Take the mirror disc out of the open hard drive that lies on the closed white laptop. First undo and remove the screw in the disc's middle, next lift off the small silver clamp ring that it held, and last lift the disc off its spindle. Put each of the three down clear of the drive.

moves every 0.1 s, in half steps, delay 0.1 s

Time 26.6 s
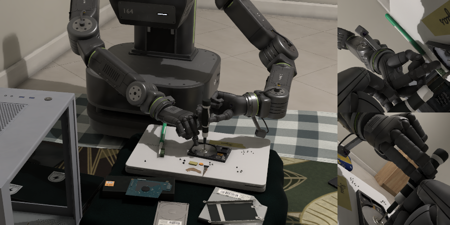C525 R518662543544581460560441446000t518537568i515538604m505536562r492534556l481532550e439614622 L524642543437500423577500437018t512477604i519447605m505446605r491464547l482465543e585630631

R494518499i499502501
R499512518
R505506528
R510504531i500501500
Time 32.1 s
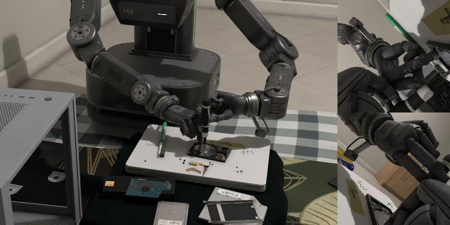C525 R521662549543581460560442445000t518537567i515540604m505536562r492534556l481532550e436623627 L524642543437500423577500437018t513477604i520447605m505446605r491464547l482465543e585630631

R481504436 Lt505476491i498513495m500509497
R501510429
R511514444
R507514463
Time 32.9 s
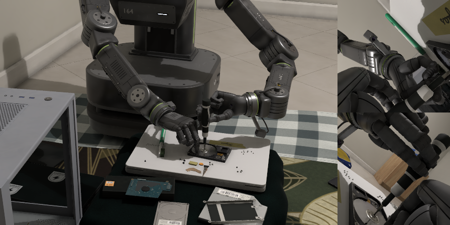C525 R518663540543581460559441445000t518537567i514540605m505536562r492534556l481532550e443613622 L524642543437500423577500437018t513477604i520447605m506446605r491464547l482465543e585630631

R502504533
R510504531
R519504527
R523502520
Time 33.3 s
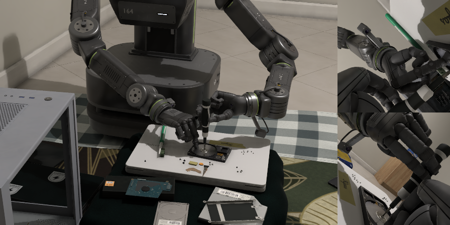C525 R519663546543581461559442445000t518537567i514541605m505536562r492534556l481532550e436620625 L524642543437500423577500437018t513477604i520447605m506446605r491464547l482465543e585630631

R516494516
R504486509
R481486485
R471494458
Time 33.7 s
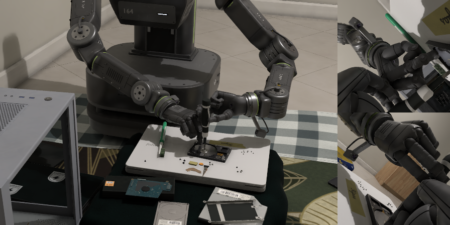C525 R521661549543581460560442445000t518537567i515539604m505536562r492534556l481532550e435623627 L524642543437500423577500437018t513477604i520447605m506446605r491464547l482465543e585630631

R481506436
R501510429
R510512441e595450490
R506514462e564484504
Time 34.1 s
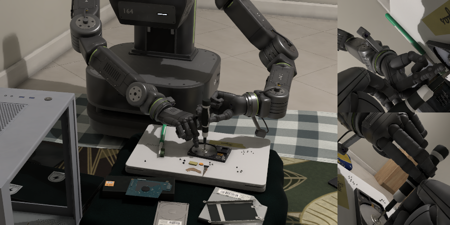C525 R519662542543581461560442445000t518537567i515539604m505536562r492534556l481532550e440613622 L524642543437500423577500437018t513477604i520447605m506446605r491464547l482465543e585630632

R497516489e501510507
R490516513e452520500
R491508525
R493504533
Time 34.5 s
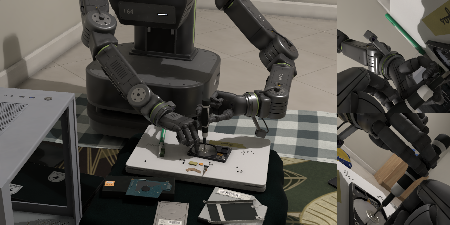C525 R518663540543581460559441445000t518537567i514540605m505536562r492534556l481532550e443614622 L524642543437500423577500437018t513477604i520447605m506446605r491464547l482465543e585630631

R502504533
R510504531
R519504527
R524502523
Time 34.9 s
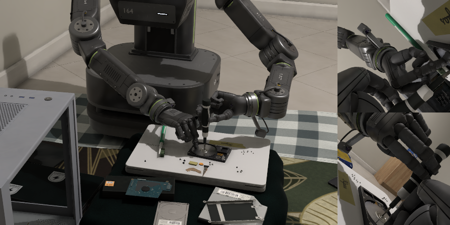C525 R519663546543581460560442445000t518537567i514540605m505536562r492534556l481532550e437620625 L524642543437500423577500437018t513477604i520447605m506446605r491464547l482465543e585630631

R518494517
R504486509
R481486485
R470494460
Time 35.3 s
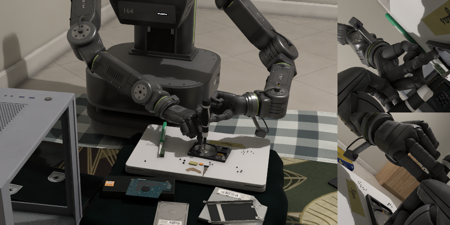C525 R521661549543581460560442445000t518537567i515539604m505536562r492534556l481532550e435622626 L524642543437500423577500437018t513477604i520447605m506446605r491464547l482465543e585630631

R481504436
R501512429
R510514441
R507514463
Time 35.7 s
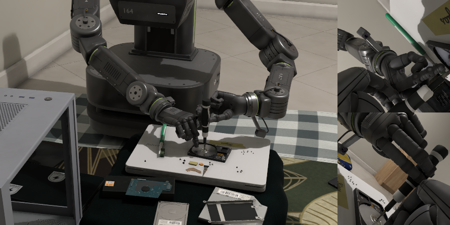C525 R519662541543581461560442445000t518537567i515539604m505536562r492534556l481532550e445611622 L524642543437500423577500437018t513477604i520447605m506446605r491464547l482465543e585630632

R497514489 Lt506476491
R490512510
R491508525
R494504531
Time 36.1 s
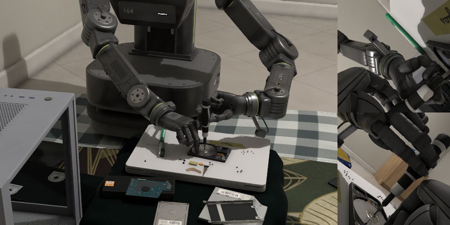C525 R518663540543581460559441445000t518537567i514540605m505536562r492534556l481532550e443613622 L524642543437500423577500437018t513477604i520447605m506446605r491464547l482465543e585630631

R502504533
R510504531
R517504526
R523502520
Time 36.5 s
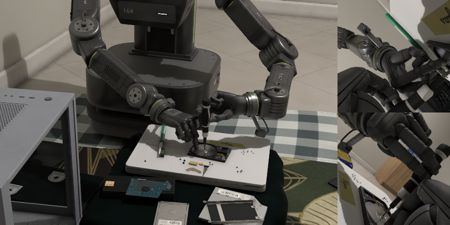C525 R519663546543581461560442445000t518537567i514541605m505536562r492534556l481532550e436620625 L524642543437500423577500437018t513477604i520447605m506446605r491464547l482465543e585630631

R516494516
R504488509
R481486485
R469492462
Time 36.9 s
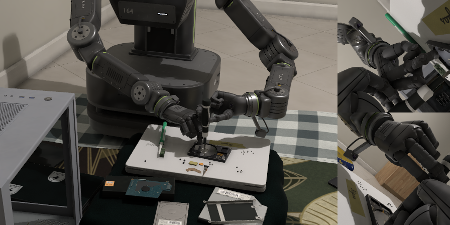C525 R521661549543581460560442445000t518537567i515539604m505536562r492534556l481532550e435623627 L524642543437500423577500437018t513477604i520447605m506446605r491464547l482465543e585630631

R469498457
hold
hold
hold
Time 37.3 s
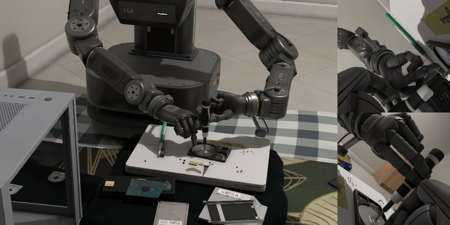C525 R517660544543581460559441445000t518537567i515539604m505536562r492534556l481532550e435616623 L524642543437500423577500437018t513477604i520447605m506446605r491464547l482465543e585630631

hold
hold
hold
hold
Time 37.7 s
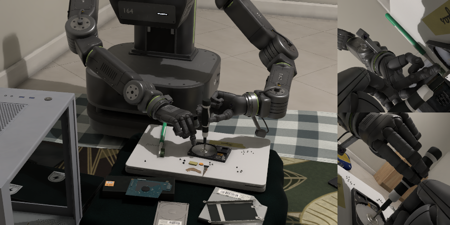C525 R517660544543581460560441445000t518537567i515539604m505536562r492534556l481532550e435616623 L524642543437500423577500437018t513477604i520447605m506446605r491464547l482465543e585630631

hold
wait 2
R513512473
R522516453e588456490
R521516452e597462495
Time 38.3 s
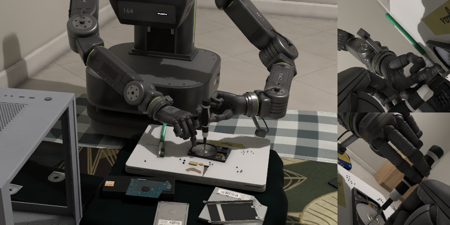C525 R518661542543581461559441445000t518537567i515539604m505536562r492534556l481532550e440613622 L524642543437500423577500437018t513477604i520447605m506446605r491464547l482465543e585630631

R510518466e565486507
R498516492e501504503
R490514510e452518500
R489508524e426528501
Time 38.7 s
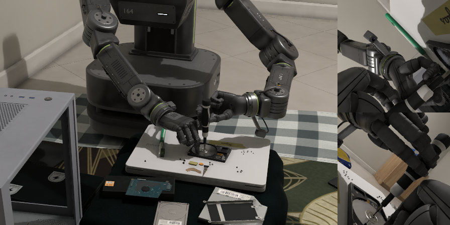C525 R519663540543581461560441445000t518537567i514540605m505536562r492534556l481532550e446612622 L524642543437500423577500437018t513477604i520447605m506446605r491464547l482465543e585630631

R494506531e426540509
R502504533
R510504531
R519504527
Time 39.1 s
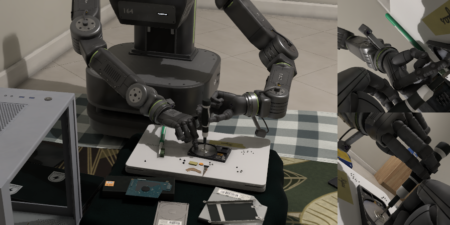C525 R519663545543581460559442445000t518537567i514541605m505536562r492534556l481532550e437619624 L524642543437500423577500437018t513477604i520447605m506446605r491464547l482465543e585630631

R525502521
R518494517
R504486509
R481486485
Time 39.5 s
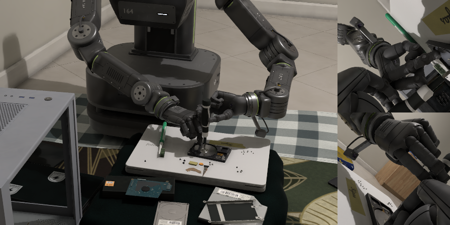C525 R521662549543581460560442445000t518537567i515539604m505536562r492534556l481532550e436623627 L524642543437500423577500437018t513477604i520447605m506446605r491464547l482465543e585630631

R468492459
R481504436
R501512429
R510514441
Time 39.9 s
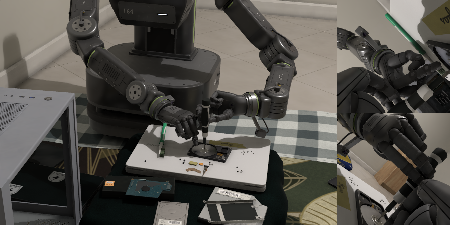C525 R519662542543581461560442445000t518537567i515539604m505536562r492534556l481532550e440614622 L524642543437500423577500437018t513477604i520447605m506446605r491464547l482465543e585630631

R506514462
R497514489e500510504
R491514511e448526503
R489508524e424536505
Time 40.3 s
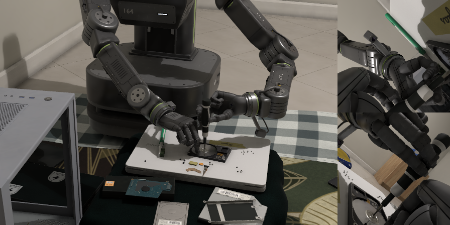C525 R519663540543581461560442445000t518537567i514540605m505536562r492534556l481532550e446612622 L524642543437500423577500437018t513477604i520447605m506446605r491464547l482465543e585630631

R492504530
R502502533
R510502531
R519502527
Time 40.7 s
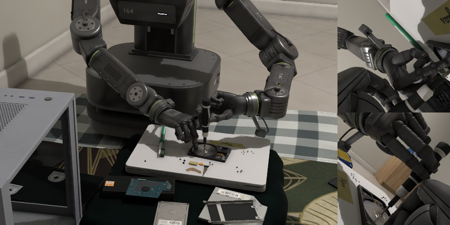C525 R518663545543581461559442445000t518537567i514541605m505536562r492534556l481532550e438617624 L524642543437500423577500437018t513477604i520447605m506446605r491464547l482465543e585630631

R525502521
R518496517
R504486509
R481488485
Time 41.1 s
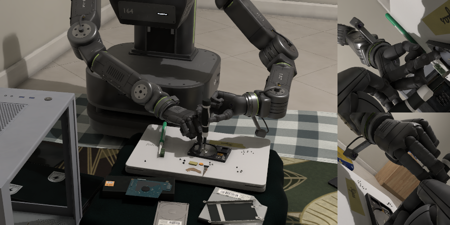C525 R521662549543581460560442445000t518537567i515539604m505536562r492534556l481532550e437622626 L524642543437500423577500437018t513477604i520447605m506446605r491464547l482465543e585630631

R470492460
R481504436 Li498512496m499510496
R501510429
R512514442
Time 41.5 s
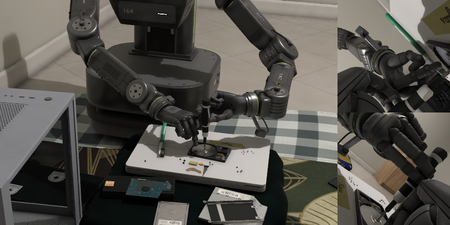C525 R519662542543581461560442445000t518537567i515539604m505536562r492534556l481532550e440614622 L524642543437500423577500437018t513477604i520446605m505446605r491464547l482465543e585630631

R506516465
R498516492
R491514511
R491508525
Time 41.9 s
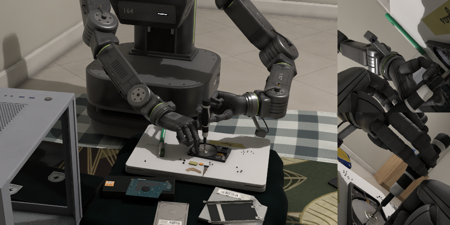C525 R519663540543581460559441445000t518537567i514540605m505536562r492534556l481532550e446612622 L524642543437500423577500437018t513477604i520446605m505446605r491464547l482465543e585630631

R494504531
R502504533
R510504531
R519504527
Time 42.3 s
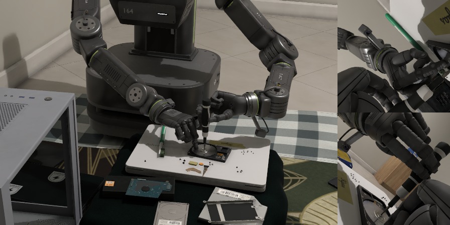C525 R519663545543581460560442445000t518537567i514541605m505536562r492534556l481532550e437619624 L524642543437500423577500437018t513477604i520446605m505446605r491464547l482465543e585630631

R524502523
R518494517
R504486509
R481486485
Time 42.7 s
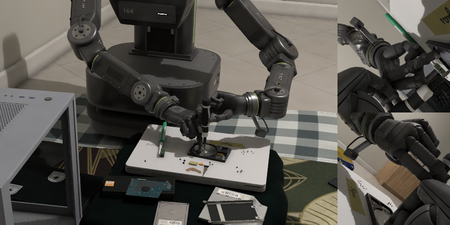C525 R521662549543581460560442445000t518537567i515539604m505536562r492534556l481532550e437622626 L524642543437500423577500437018t513477604i520446605m505446605r491464547l482465543e585630631

R467492461
R468498459
R480502470
hold
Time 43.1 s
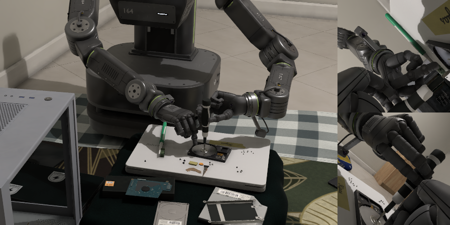C525 R517660544543581460559441445000t518537567i515539604m505536562r492534556l481532550e435617623 L524642543437500423577500437018t513477604i520446605m505446605r491464547l482465543e585630631

hold
hold
R500504496 Lt504476491
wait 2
R514512476
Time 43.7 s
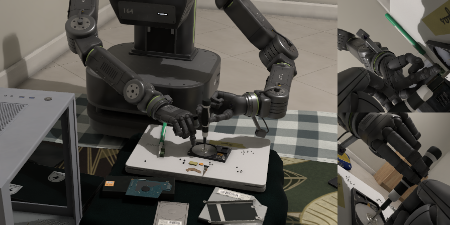C525 R517660544543581460560441445000t518537567i515539604m505536562r492534556l481532550e435616623 L524642543437500423577500437018t513477604i520446605m505446605r491464547l482465543e585630631

R523516456
R522516453
R510516466
R499514490
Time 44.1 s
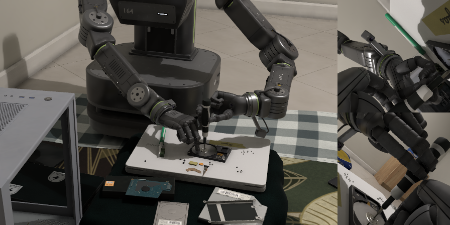C525 R519662539543581461560441445000t518537567i515539604m505536562r492534556l481532550e448611622 L524642543437500423577500437018t513477604i520446605m505446605r491464547l482465543e585630631

R490514510
R489508524
R494504531
R503502532
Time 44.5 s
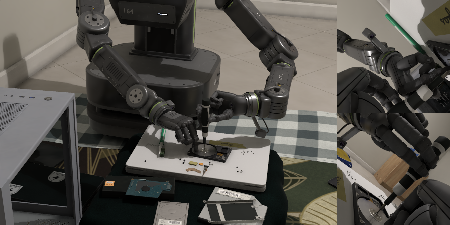C525 R518663543543581460559442445000t518537567i514541605m505536562r492534556l481532550e440615623 L524642543437500423577500437018t513477604i520446605m505446605r491464547l482465543e585630631

R510504531
R517504526
R523502520
R516494516
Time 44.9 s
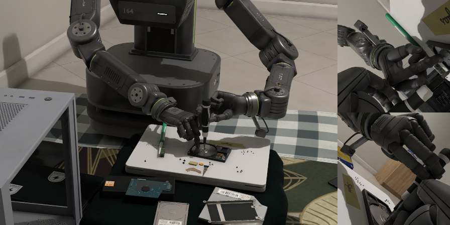C525 R520663548543581460560442445000t518537567i514540605m505536562r492534556l481532550e437622626 L524642543437500423577500437018t513477604i520446605m505446605r491464547l482465543e585630631

R504486509
R481486485
R467492461
R469498457
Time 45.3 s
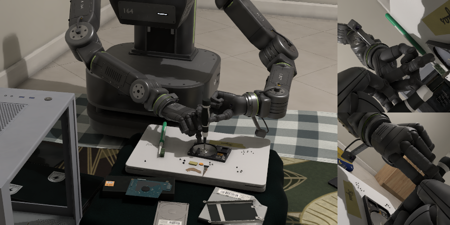C525 R519660547543581460560441445000t518537567i515539604m505536562r492534556l481532550e435621625 L524642543437500423577500437018t513477604i520446605m505446605r491464547l482465543e585630631

R480502470
hold
hold
hold
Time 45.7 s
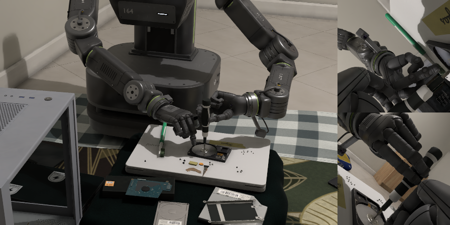C525 R517660544543581460560441445000t518537567i515539604m505536562r492534556l481532550e435616623 L524642543437500423577500437018t513477604i520446605m505446605r491464547l482465543e585630631

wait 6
L498504499
L498502499
hold
L501500498
L501498498
L501496498
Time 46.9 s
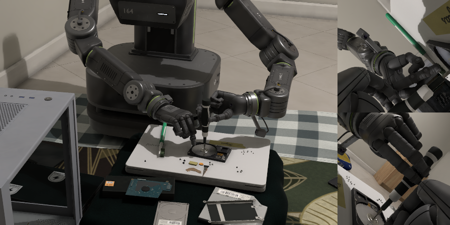C525 R517660544543581460560441445000t518537567i515539604m505536562r492534556l481532550e435616623 L524641543437500423577500437018t514477604i520446605m505446605r491464547l482465543e586630632

L498494499
L498494499
hold
hold
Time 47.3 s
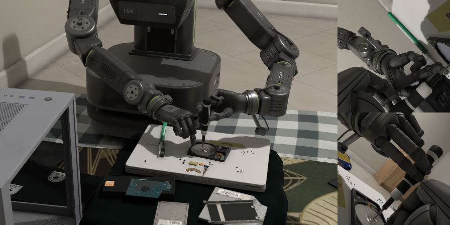C525 R517660544543581460560441445000t518537567i515539604m505536562r492534556l481532550e435616623 L524640543437500423577500437018t515477604i520446605m505447605r491464547l482465543e586629632

hold
hold
R484500512 L499496497
R466492527 L499486497
R442484550e398554538 L498470499503500499500
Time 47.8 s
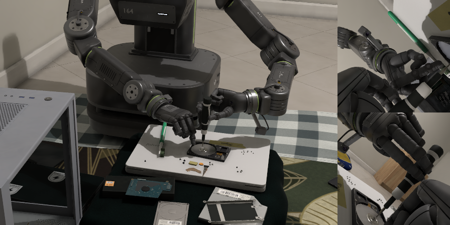C525 R515660546543581461560442445000t518537567i515539604m505536562r492534556l481532550e431619625 L524639543437500423577500437018t515477604i520446605m505447605r491464547l482465543e586629631

R426474566500500500500e383558553 L497462501505498499500t501476491
R419466578502504501500e381556563 L491472504517496494500
R419460585502506504500 L485488505529494489500
R422456589504508505500 L480504507539492483500
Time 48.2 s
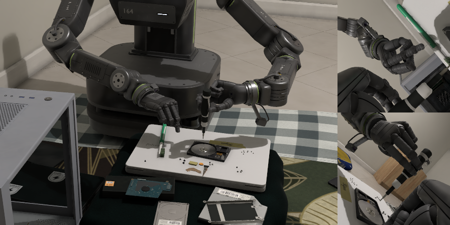C525 R503654558541582460559443443000t518537567i515539604m505536562r492534556l481532550e413628634 L523634544438508422578502438018t514477604i520446605m505447605r491464547l482465543e590625631

R425458591506510506500 L479512509544490484500
R436462581507508504500 L478516510545490482500
R449470565505508503500 L478516510545490482500
R467482541503504502500 L479516509545490482500
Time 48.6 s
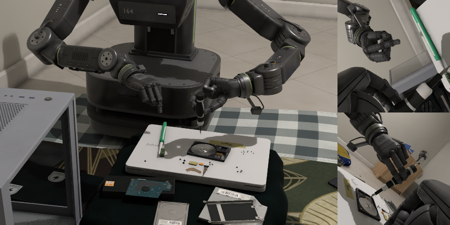C525 R492648571537584460558446439000t518537567i515539604m505536562r492534556l481532550e401632643 L520637545444533424582509444018t514477604i520446605m505447605r491464547l482465543e594617629

L479516509545490482500
L478518506547490483500
L477516508547490483500
L478516506547490483500t500476491i498512496
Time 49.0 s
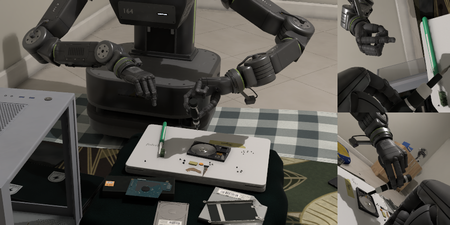C525 R490646574536584460557446438000t518537567i515539604m505536562r492534556l481532550e398632645 L517640547453556432586513451018t514477604i520446605m505447605r491464547l482465543e594611625

L478516506545488482500
L478518506546488480500
R500504500 L478518506546488480500
L476518505546490480500
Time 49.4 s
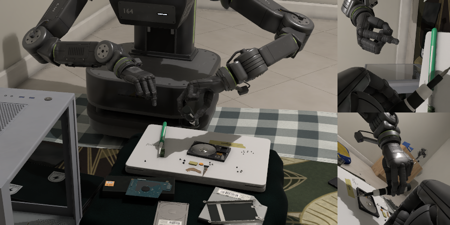C525 R490646574536584461557446438000t518537567i515539604m505536562r492534556l481532550e398632645 L514643549464576446591515460018t513476604i519446605m505446605r491464547l482465543e591608620

L476518505545490482500
L477520503545490482500
L480526503545490482500
L482534499545490482500
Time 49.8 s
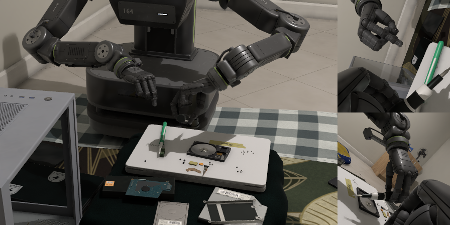C525 R490646574536584461557446438000t518537567i515539604m505536562r492534556l481532550e398632645 L510647550475590466594515469018t513476604i519446605m505446605r491464547l482465543e586608613

L486540497545490482500
L487544495545490482500
L489546496545490482500
L490548497538490485500
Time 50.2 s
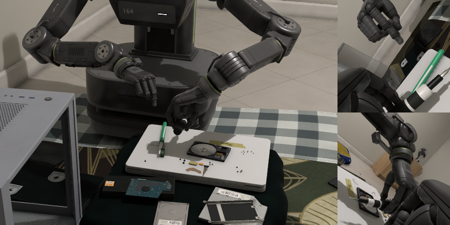C525 R490646574536584461557446438000t518537567i515539604m505536562r492534556l481532550e398632645 L509653551484598486596512477018t513476604i519446605m505446605r491464547l482465543e580609608

L493546496529492486500
L495548497517496491500
L498544496
L498534499
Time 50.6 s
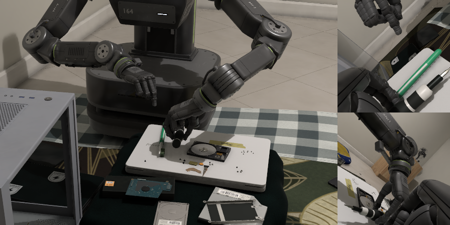C525 R490646574536584461557446438000t518537567i515539604m505536562r492534556l481532550e398632645 L508661551491600501598509482018t513476604i519446605m505446605r491464547l482465543e572611604

hold
hold
hold
hold
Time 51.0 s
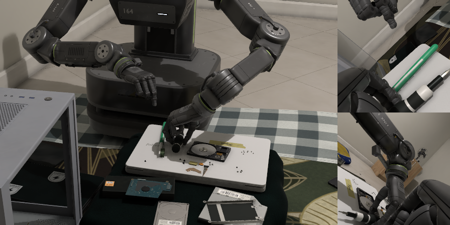C525 R490646574536584461557446438000t518537567i515539604m505536562r492534556l481532550e398632645 L508663551492600501598508482018t512476604i519446605m505446605r491464547l482465543e571612604

hold
hold
hold
Lt502479493i499511497
Lt501490498i500505499m500504499
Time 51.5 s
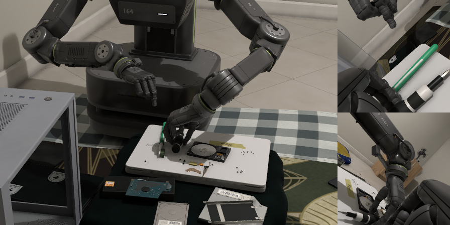C525 R490646574536584461557446438000t518537567i515539604m505536562r492534556l481532550e398632645 L508663551492600501598508482018t512476604i519446605m505446605r491464547l482465543e571612604

Lt500501500i500499500m500499500
hold
Lt500501500i500498500m500498500
Lt500502500i500498500m500498500
